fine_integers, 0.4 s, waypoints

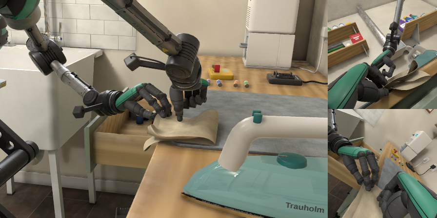R 539 80 196, 1 22 -98, 3 97 22, 0, tips 21 43 81, 18 43 123, 6 44 74, -10 40 67, -22 39 60. L 489 95 189, 83 -38 -41, -38 17 -91, 1, tips 16 -39 126, 23 -55 127, 4 -54 126, -13 -49 122, -28 -48 109. Camera 607 -720 471, -13 94 -31, 99 15 3
53852,8008,19584,561,31126,3492,0,2101,4316,8053,1803,4329,12283,610,4377,7422,-997,4003,6654,-2213,3877,5971,48903,9465,18931,-12149,18833,-12163,68,1561,-3871,12577,2257,-5519,12659,442,-5358,12628,-1291,-4903,12233,-2781,-4845,10938

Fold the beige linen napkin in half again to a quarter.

53919,7985,20454,565,31127,3503,0,2110,4398,8048,1801,4382,12234,609,4378,7414,-979,3980,6705,-2211,3877,5963,48793,9495,19233,-12161,18867,-12141,0,1694,-6452,11531,2029,-4031,12093,471,-4610,12262,-1242,-4801,12158,-2775,-4917,10936
